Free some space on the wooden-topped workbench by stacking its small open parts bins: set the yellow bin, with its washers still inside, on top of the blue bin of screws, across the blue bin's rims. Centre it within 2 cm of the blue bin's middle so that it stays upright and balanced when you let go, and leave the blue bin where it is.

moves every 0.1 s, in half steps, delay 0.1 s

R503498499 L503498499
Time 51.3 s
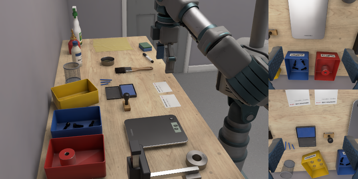C531 R532586502501600499516499401096e543569573 L523589427499600501517501401096e567571370

B499503506
B495510520
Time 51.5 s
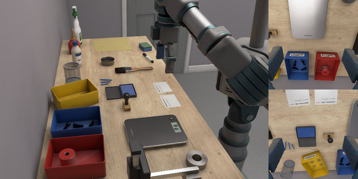C531 R531586502501600499517499401096e542569572 L523589426500600500518500402096e568571369

R505496496 B491519536
B488527550
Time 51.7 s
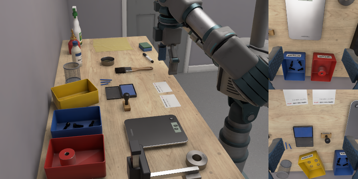C531 R532586496501600498522498402096e540569564 L528589420500600499523499403096e576571363

B485532559
B485531559
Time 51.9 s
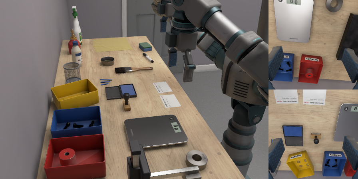C531 R536586480501600499530499405096e537568549 L538589403500600500531500405096e591571352

B487527552
B490519540
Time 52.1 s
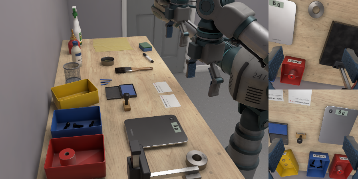C531 R541585464501600500538500407096e535569536 L550589388499600501539502408096e605571344

B494509522
hold
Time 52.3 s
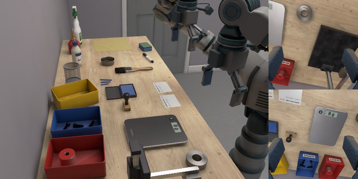C531 R544585458500600501541500409096e535569531 L556589382499600502542502409096e611571342

hold
hold
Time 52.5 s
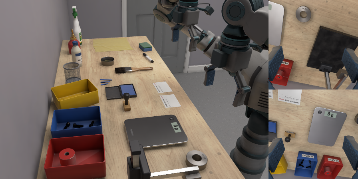C531 R542586461501600499541499409096e535570533 L554589385499600501542501409096e610570344

hold
hold
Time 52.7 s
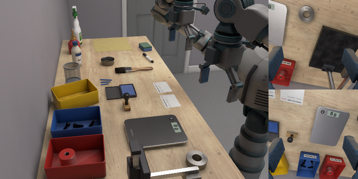C531 R541586463501600499541498409096e535570533 L553589387500600500542500409096e611571343

hold
hold
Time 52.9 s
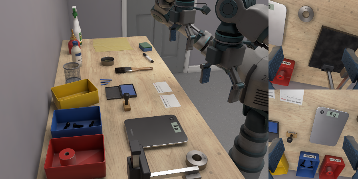C531 R542586461501600499541499409096e535569531 L554589386499600500543500409096e611571342

hold
hold
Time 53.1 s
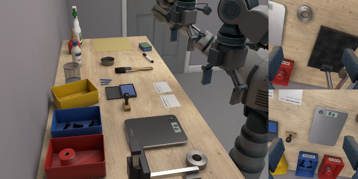C531 R543586460501600500541499409096e535569531 L554589385499600501543501409096e611571342

R497498505500500500496 B500500500
R480502512499506502500e507496513
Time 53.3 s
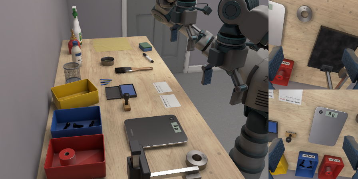C531 R542586461501600500541499409095e535569531 L554589385499600500542501409096e611571342

R456506519501512503492e517490527
R430510528503518504500e522488535
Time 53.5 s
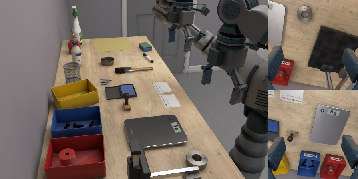C531 R537587462500600500537500407087e537568534 L554589385499600500542501409096e611571342

R412516537502522505496e524488536
R403518541501526507500e522490530
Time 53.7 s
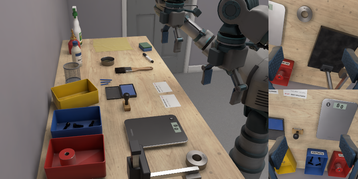C531 R528589466499600501530501405083e539567538 L554589385499600500542501409096e611571342

R401520540501528507496e508502518
R402522538502528508500e495512509
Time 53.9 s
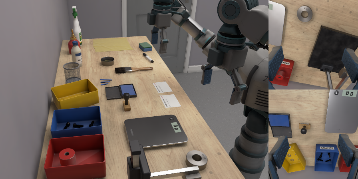C531 R517591470497600501520502402079e541567541 L554589385499600500543501409096e611571342

R402524538502528508495e498504504
R404528539501530510500e496504500
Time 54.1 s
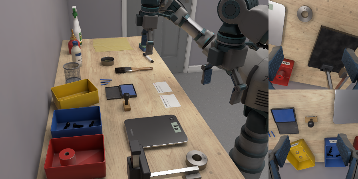C531 R506594474495600503509503400074e540567542 L554589385499600500542501409096e611571342

R407528538503532511496e489512494
R407532538503534511500e483514486
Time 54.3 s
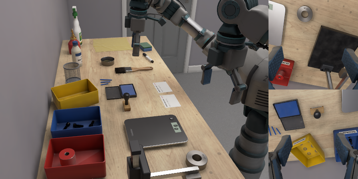C531 R495598479492600505497504400070e540569542 L554589385499600500542501409096e611571342

R406536535503536511496
R411538534503536511500
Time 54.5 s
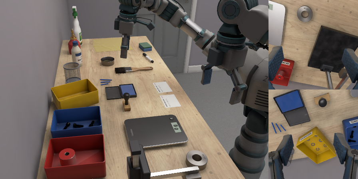C531 R485602483490599507484505401065e538570540 L554589385499600500542501409096e611571342

R418542530503536511496
R426544528503538511500
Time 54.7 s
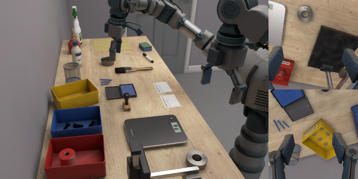C531 R475607486488599509470506405061e536572538 L554589385499600500542500409096e611571342

R433544527503538511495
R440546522503536511500
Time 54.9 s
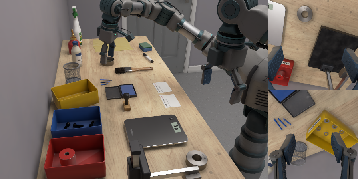C531 R467612489487598512457505410056e533575536 L554589385499600500542500409096e611571342

R448548520503536511496
R456550515503538511500
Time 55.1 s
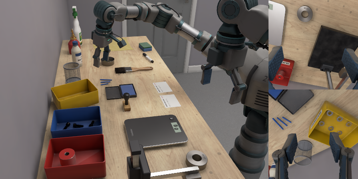C531 R461618492486598515445505417052e531577534 L554589385499600500542500409096e611571342

R463552514503538511496
R472554510504536509500
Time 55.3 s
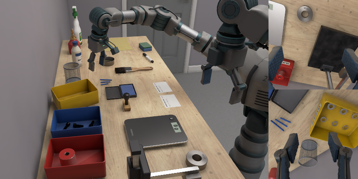C531 R457624493485597519434504425048e529579532 L554589385499600500542500409096e611571342

R477552508504536509500e483518473
R486548504504532509500
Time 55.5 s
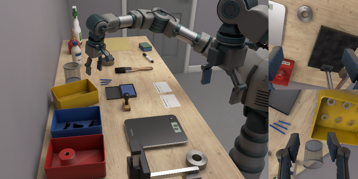C531 R454630494485596522424503435048e528581530 L554589385499600500542500409096e612571342

R495540502502526508500
R500532500502520505500
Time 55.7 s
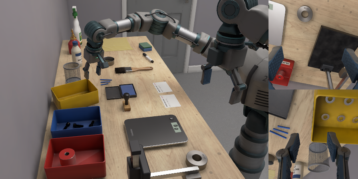C531 R453635495484596525418501443048e527583529 L554589385499600500542500409096e612571342

R502520501500514504500
R503508499501508503500
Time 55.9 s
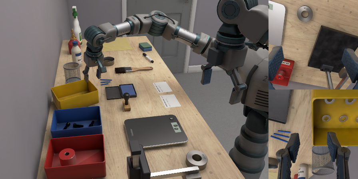C531 R452638495484595526415500448048e527584529 L554589385500600500542500409096e612571342

hold
hold
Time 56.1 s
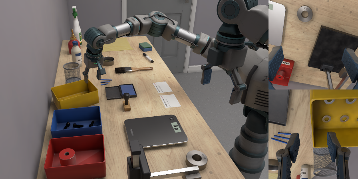C531 R452638495485595527414500449048e526584528 L554589385499600500542500409096e612571342

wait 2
R504496500
R507494499
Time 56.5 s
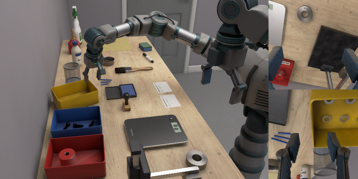C531 R452638495484595527414500449048e527584529 L554589385499600500542500409096e612571342

R507492499
hold
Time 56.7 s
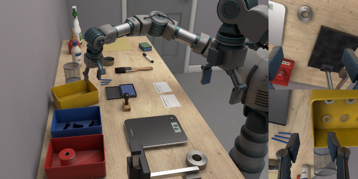C531 R453638495484595527414500449048e527584529 L554589385500600500542500409096e612571342

hold
R503500499
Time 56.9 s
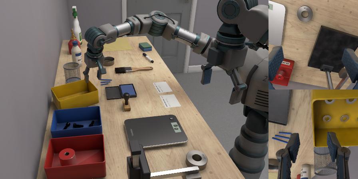C531 R453638495484595527414500449048e527584529 L554589385499600500542501409096e612571342

R500520504
R497542510500500500492
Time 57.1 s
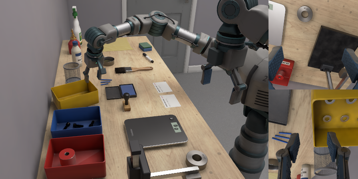C531 R453638495484595527414500449048e526585529 L554589385499600500542501409096e612571342

R495556513
R494556515499500502480
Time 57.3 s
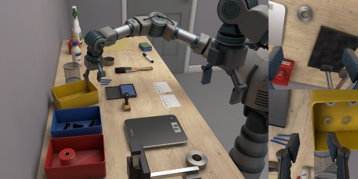C531 R452644496485595527414501449042e526587530 L554589385499600500542501409096e612571342

R496544512
R500530509
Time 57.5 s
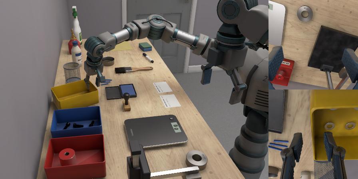C531 R451651498484595527414500449027e525590531 L554589385500600500542501409096e612571342

R500514504
hold
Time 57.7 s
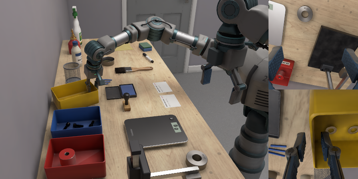C531 R451654499484595526414500449027e525591532 L554589385499600500542500409096e612571342

hold
R505494498500500500473
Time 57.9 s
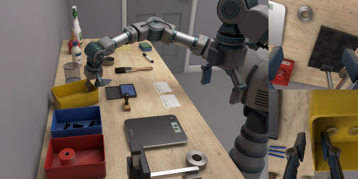C531 R450654499484595526414500449027e525591532 L554589385499600500542500409096e612571342

hold
hold
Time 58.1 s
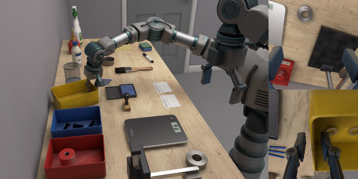C531 R451654499484595526414500449016e525591532 L554589385499600500542500409096e612571342

hold
hold
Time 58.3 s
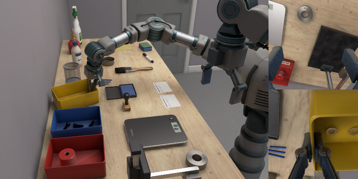C531 R451654499484595526414500449002e525591532 L554589385499600500542500409096e612571342

hold
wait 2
R503478499
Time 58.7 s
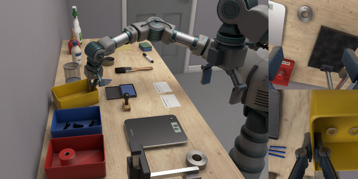C531 R451654499484595526414500449002e525591532 L554589385499600500542500409096e612571342

R503456499
R504430497
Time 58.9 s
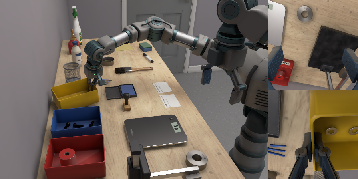C531 R451650499485595526414501449002e525590531 L554589385500600500542500409096e612571342

R504412497499498502500
R505410498499490502500
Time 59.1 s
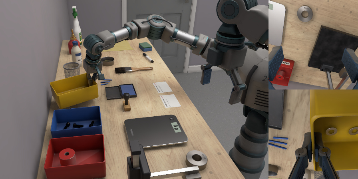C531 R451642499485595526414500449002e526587531 L554589385500600500542500409096e612571342

R505422496501482503500
R502446488501474503500
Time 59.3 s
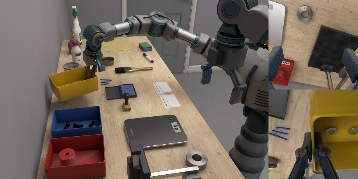C531 R451633499482595525418500443002e527584531 L554589385499600500542500409096e612571342

R498468478500468500500
R497480469500464500500
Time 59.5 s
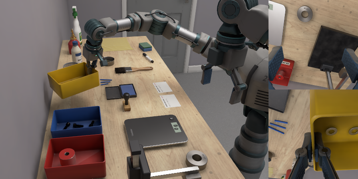C531 R450630497480595523425500433002e528583531 L554589385499600500542500409096e612571342

R496484461499462502500
R496486457498464504500
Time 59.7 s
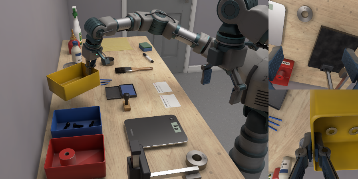C531 R449629493477595520436501423002e527582530 L554589385500600500542500409096e612571342

R496488452499464502500
R494492449499464502500
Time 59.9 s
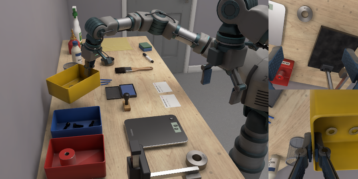C531 R449628488474595517447501415002e527582528 L554589385500600500542500409096e612571342

R491494445499464502500
R492496443499464502500
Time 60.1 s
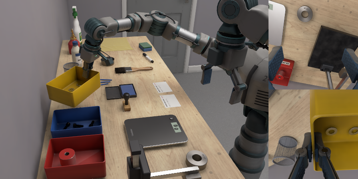C531 R447628482472595513459501409002e526583525 L554589385499600500542500409096e612571342

R491496441499464502500
R491498441499464502500
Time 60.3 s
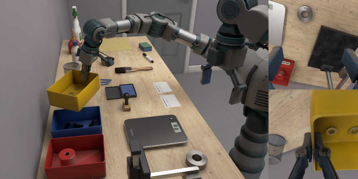C531 R446628475471595509472501404002e525583521 L554589385500600500542500409096e612571342

R490500438499462502500
R489502437499462502500
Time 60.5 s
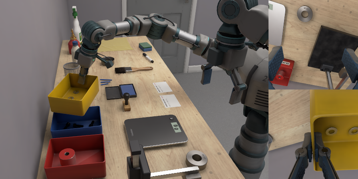C531 R445629469470595505486501401002e524584517 L554589385499600500542500409096e612571342

R488504441499464502500
R489506449496468503500
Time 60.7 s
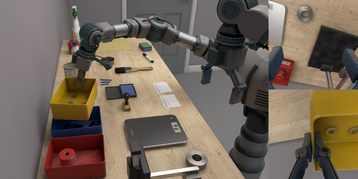C531 R443630462470595501500501400002e523586511 L554589385499600500542500409096e612571342

R491508459497472501500
R494508474499480502500
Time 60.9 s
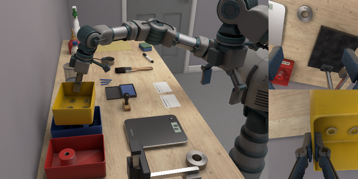C531 R442631457470595497511500401002e523588508 L554589385499600500542500409096e612571342

R496506486499486502500
R500502496
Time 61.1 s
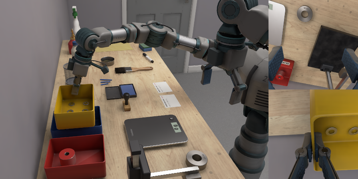C531 R441632455470595495517501401002e522589506 L554589385499600500542501409096e612571342

hold
hold
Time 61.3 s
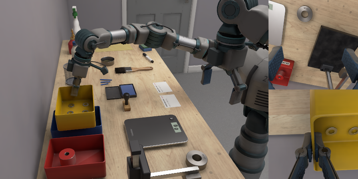C531 R441633455470595495518501402002e522589506 L554589385499600500542501409096e612571342

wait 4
R506494501
R506494501498498499500
